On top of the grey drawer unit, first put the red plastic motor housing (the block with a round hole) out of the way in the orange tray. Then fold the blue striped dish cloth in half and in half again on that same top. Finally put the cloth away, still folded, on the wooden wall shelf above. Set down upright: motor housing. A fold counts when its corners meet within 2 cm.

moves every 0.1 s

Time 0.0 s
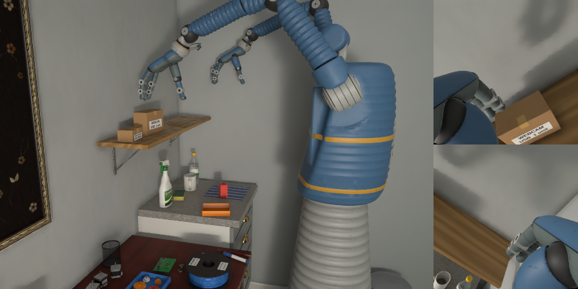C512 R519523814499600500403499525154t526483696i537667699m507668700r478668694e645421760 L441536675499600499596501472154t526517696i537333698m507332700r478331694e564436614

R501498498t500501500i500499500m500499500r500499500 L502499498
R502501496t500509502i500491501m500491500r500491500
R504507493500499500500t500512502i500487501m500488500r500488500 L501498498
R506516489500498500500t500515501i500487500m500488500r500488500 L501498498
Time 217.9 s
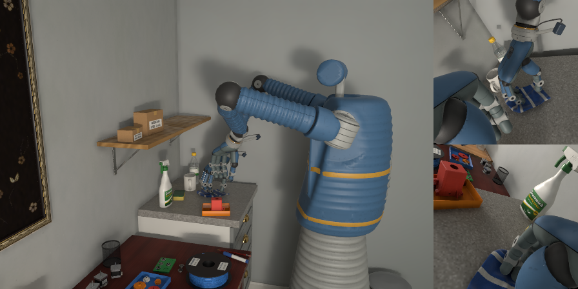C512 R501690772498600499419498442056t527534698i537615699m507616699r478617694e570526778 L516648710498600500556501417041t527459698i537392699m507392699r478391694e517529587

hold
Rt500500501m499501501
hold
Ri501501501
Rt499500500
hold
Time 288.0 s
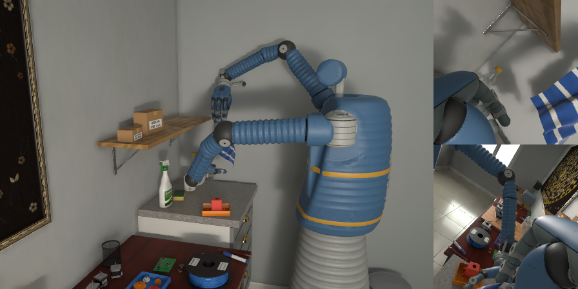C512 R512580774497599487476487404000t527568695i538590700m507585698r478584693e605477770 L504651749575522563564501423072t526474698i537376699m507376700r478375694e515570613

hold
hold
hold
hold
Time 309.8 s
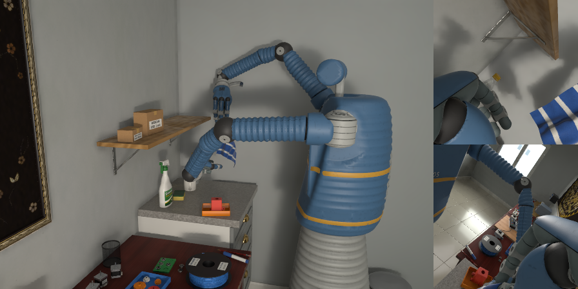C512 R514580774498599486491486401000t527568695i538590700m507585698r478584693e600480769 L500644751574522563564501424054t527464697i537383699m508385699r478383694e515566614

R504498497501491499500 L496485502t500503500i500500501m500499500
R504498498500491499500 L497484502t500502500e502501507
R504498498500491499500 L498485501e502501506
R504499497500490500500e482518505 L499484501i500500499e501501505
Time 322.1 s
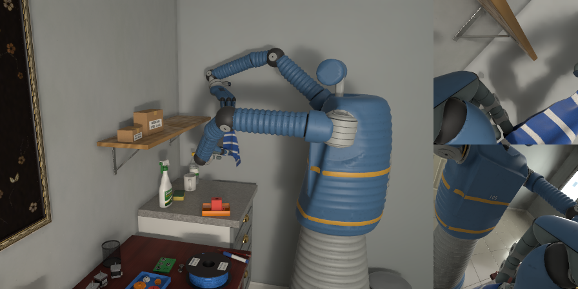C512 R519580772506599488543487410000t527568695i538589700m507585698r478584693e589488765 L514627769574522563564501424040t527458698i537393700m507392699r478391694e517555620

hold
hold
hold
hold
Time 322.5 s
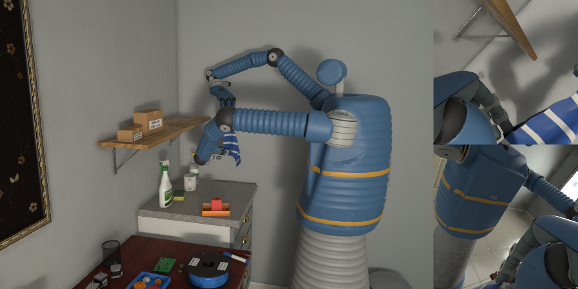C512 R519580772506599488543487410000t527568695i538589700m507585698r478584693e589488765 L514627769574522563564501424040t527458698i537393700m507392699r478391694e517555620

hold
hold
hold
hold
hold
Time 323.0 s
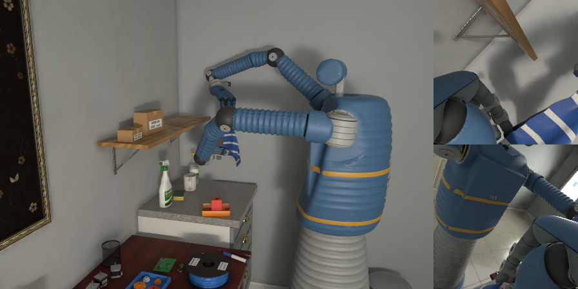C512 R519580772506599488543487410000t527568695i538589700m507585698r478584693e589488765 L514627769574522563564501424040t527458698i537393700m507392699r478391694e517555620

hold
hold
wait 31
Lt500499500i500502500r500501500
Lt500495500i500506500m500505500r500505500
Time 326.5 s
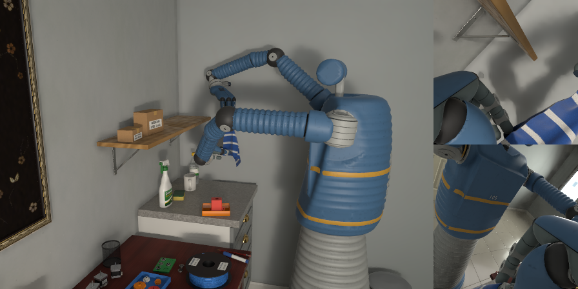C512 R519580772506599488543487410000t527568695i538589700m507585698r478584693e589488765 L514627769574522563564501424039t527458698i537394700m507392699r478392694e517555620

Lr500505500
Lt500495500i500506500m500505500r500505500
Lt500496500i500506500m500505500r500505500
Lt500496500i500506500m500505500r500505500
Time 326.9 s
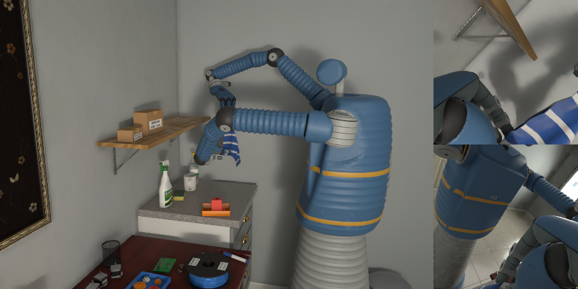C512 R519580772506599488543487410000t527568695i538589700m507585698r478584693e589488765 L514627769574522563564501424025t527451698i537402700m507399699r478399694e517555620

Lt500496500i500506500m500505500r500505500
Lt499495500i500506500m500505500r500505500
Lt499495500i500506500m500505500r500505500
Lt500495500i500507500m500505500r500505500
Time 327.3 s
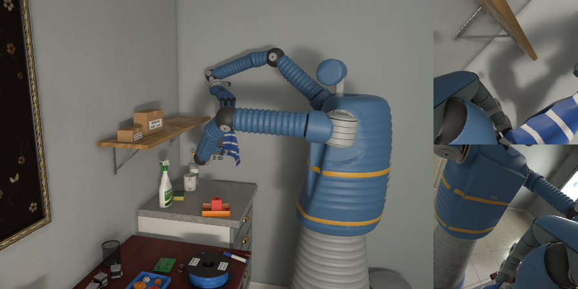C512 R519580772506599488543487410000t527568695i538589700m507585698r478584693e589488765 L514627769574522563564501424014t526446698i537409700m507405700r478405694e517555620

Lt500495500i500507500m500505500r500505500
Lt500495500i500507499m500505500r500505500
Lt500495500i500507499m500505500r500506500
Lt500495500m500505500r500506500
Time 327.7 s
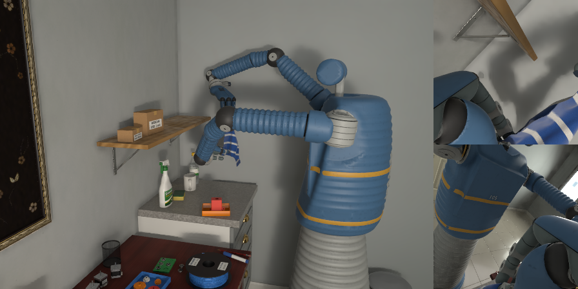C512 R519580772506599488543487410000t527568695i538589700m507585698r478584693e589488765 L514627769574522563564501424001t526441699i537417700m507412700r478412694e517555620

Lt500494500m500505500r500506500
Lt500493499m500505500r500506500
Lt500497499i500503499m500505500
Lt501490497i500508498m500501499
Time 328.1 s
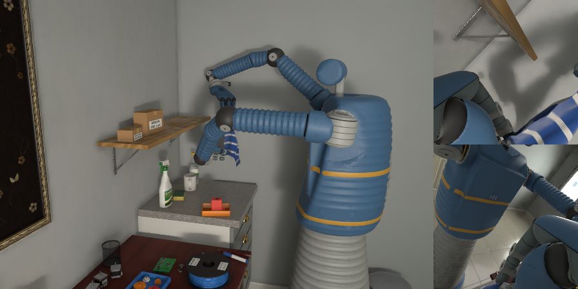C512 R519580772506599488543487410000t527568695i538589700m507585698r478584693e589488765 L514627769574522563564501424000t526440699i537416701m507419700r478419694e517555620

Lt502480494i499513496m500503498
Lt503471490i499518493m500505497
Lt504471489i499519492
hold
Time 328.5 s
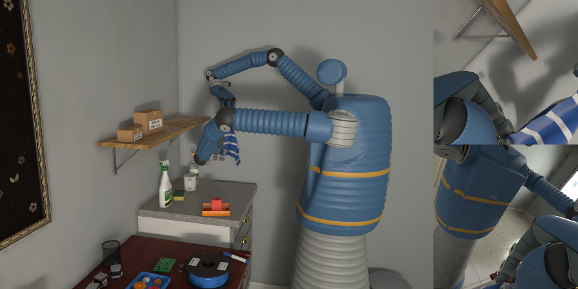C512 R519580772506599488543487410000t527568695i538589700m507585698r478584693e589488765 L514627769574522563564501424000t526436698i539415701m507419698r478419694e517555620

hold
Lt503473490i497520493
hold
hold
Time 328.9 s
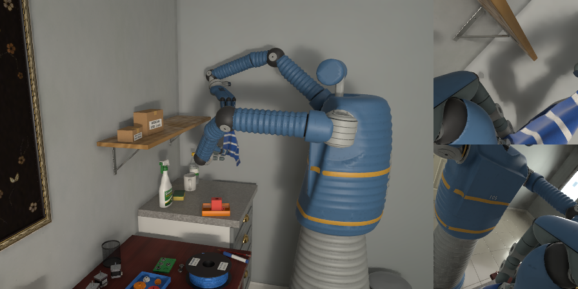C512 R519580772506599488543487410000t527567695i538589700m507585698r478584693e589488765 L514627769574522563564501424000t525437698i538416701m507420698r478419694e517555620

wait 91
L500498496499500501500
R501498497 L499497492498499502500
R501498497500502500500 L497495487497498503500
L495494482496497505500
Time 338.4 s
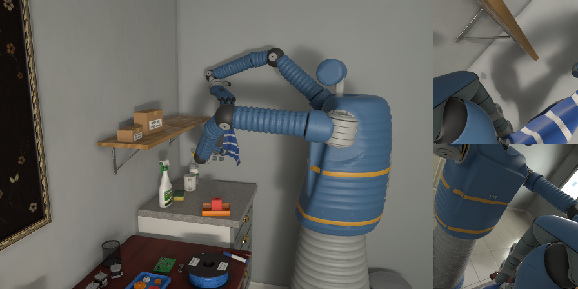C512 R519580772506599488542487410000t527567695i538589700m507585698r478584693e589488765 L513627766573525564566501425000t525437698i538416701m507420698r478419694e516553618

R501500497500504500500 L495492478495496506500
R501501497500504500500 L494491475494496508500
R501503496500505500500 L495491473493496508500e500474479
R501503496500504500500 L494491473492496508500e501475479
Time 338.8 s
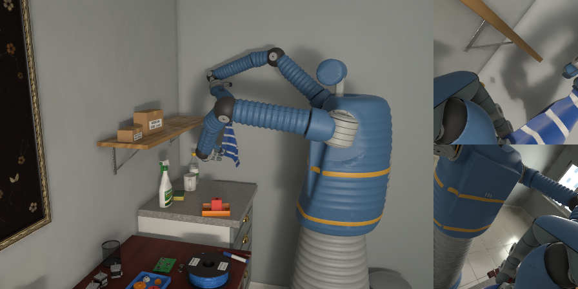C512 R519581771505599487537486408000t527567695i538589700m507585698r478584693e589487766 L510625759566536566570501429000t525437698i538416701m507420698r478419694e515544609

R501504497500504501500 L495490474492495508500e502475479
R501504497500504501500 L496489474493496509500e503475481
R501504497500505501500 L497488475493496509500e503475482
R501505497501505500500 L497488476493496509500e504477483
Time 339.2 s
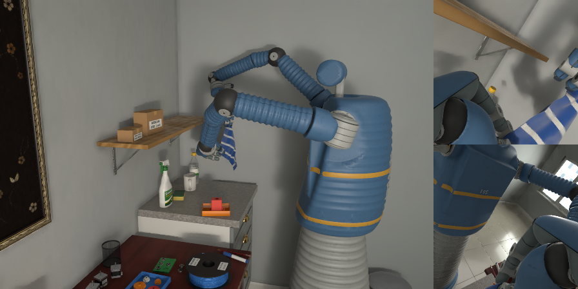C512 R518583771504599487532486406000t527567695i538589700m507585698r478584693e591487766 L508623750558549566574502433000t525437698i538416701m507420698r478419694e516536598

R501505497501505500500 L496488477493496508500e504480482
R500506497501505500500 L497488478493496508500
R500505497500504500500 L499489478493496508500
R500505497500504500500 L501488480493496508500
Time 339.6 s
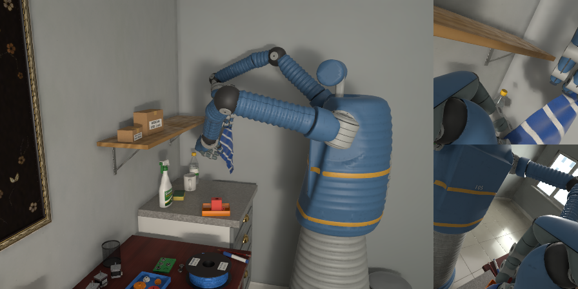C512 R518585770504599488527487405000t527567695i538589700m507585698r478584693e591487766 L505620744550558564577504437000t525437698i538416701m507420698r478419694e516533586

R501507497500504501500 L503488480493496508500
R501507496500505501500 L502487481493496508500
R502507496500505501500 L504487482493496508500
R502507497500505500500 L505486484493496508500
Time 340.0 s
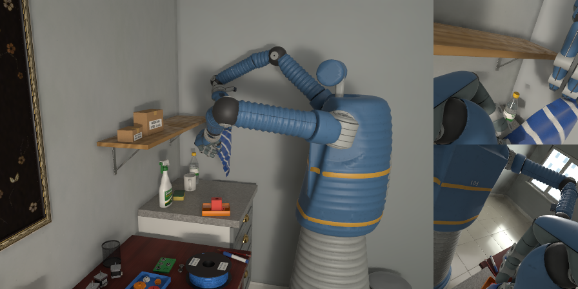C512 R518589769503599487522487403000t527567695i538589700m507585698r478584693e592486766 L503616736537570561581507442000t525437698i538416701m507420698r478419694e515542572

R502508498500504500500 L505487485493496508500
R500508497500504500500 L505487486493496507500
R500509497500504500500 L504486486493496507500
R500508497500505500500e489508498 L504486486492496507500
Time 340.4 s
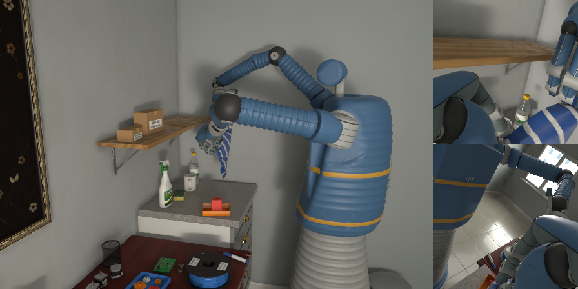C512 R518592769503599487517486402000t527567695i538589700m507585698r478584693e592486766 L502611731526578557584510447000t525437698i538416701m507420698r478419694e516538568

R500509497500505501500e488508495 L505486488492497508500
R501509497500505501500e487508492 L505485490492496508500
R501510496501504501500e489509495 L506485492491496508500
R501509497501504500500 L505485493491496508500
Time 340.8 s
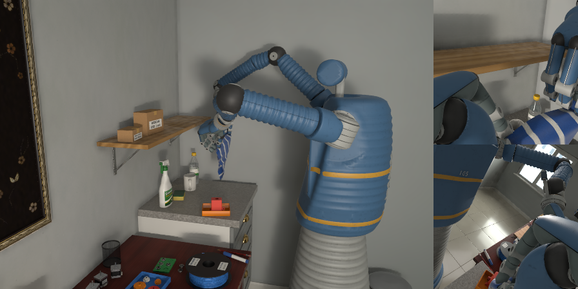C512 R517596769501599486511486402000t527567695i538589700m507585698r478584693e590486763 L502608728517584552586513451000t525436698i538416701m507420698r478419694e518530569

R501509496501504500500 L505484493491496508500
R501509497500505500500 L505485494492496508500
R501510497500505500500 L506485495492495508500
R501510497500505500500 L505485496492495508500
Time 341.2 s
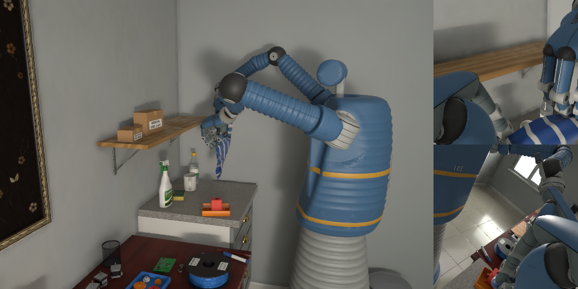C512 R517600768501599486505486401000t527568695i538589700m507585698r478584693e590486763 L503602726504590544588518455000t525436698i538416701m507420698r478419694e521521573

R501509497 L505486498492496507500
R500508497501503500500 L505488498493497506500
R500505497 L505491499495498505500
R500503498501502501500 L503493499497498504500
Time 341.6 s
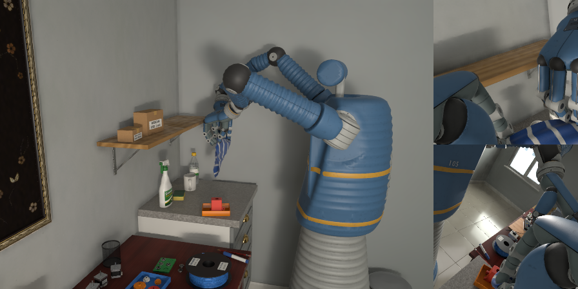C512 R517603767501599487502487401000t527568695i538589700m507586698r478584693e589487763 L504599726497593537588521457000t525436698i538416701m507420698r478419694e524513580

R501501498 L502496498498499502500
L501497498
hold
hold
